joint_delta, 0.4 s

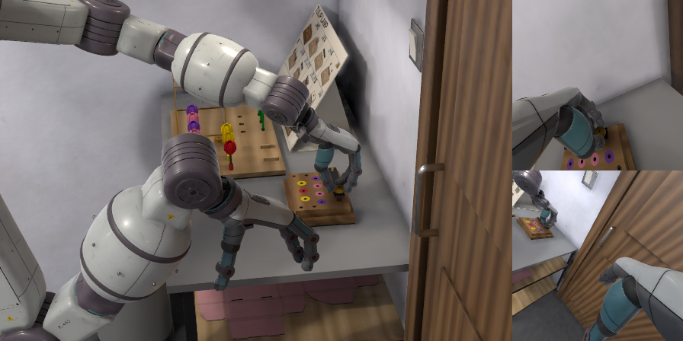R joints 19 0 31 137 15 -112 -22, 468 -376 258, 0 0 -100, 100 0 0, 119, tips 21 -13 152, 30 130 154, 6 130 155. L joints 79 24 -93 69 42 -49 58, 858 59 83, 0 2 -100, -100 10 0, 10, tips 21 -43 152, 35 -78 155, 9 -70 153. Torso joints 555. Base. Camera 8 -1395 1068, 36 80 -49, 90 -42 -3

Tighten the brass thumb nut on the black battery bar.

R501501500501500499500500 L514513487447780646045490t502489497i498512496m500502499 B500500500
